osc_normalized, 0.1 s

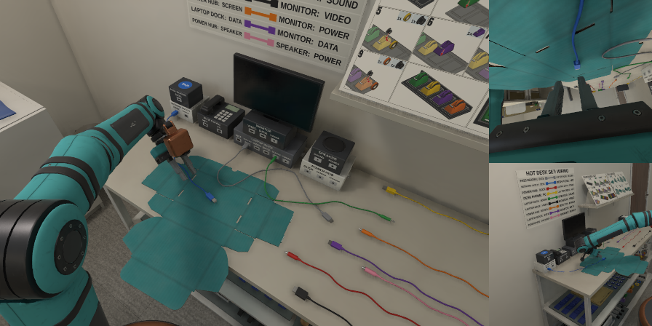R 548 278 895, -3 -77 -64, 100 -4 0, 26. Camera 226 -213 1555, 53 43 -73, 66 -76 3

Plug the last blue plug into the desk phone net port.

[0.020, -0.087, -0.054, 0.000, 0.002, -0.028, 0.53]
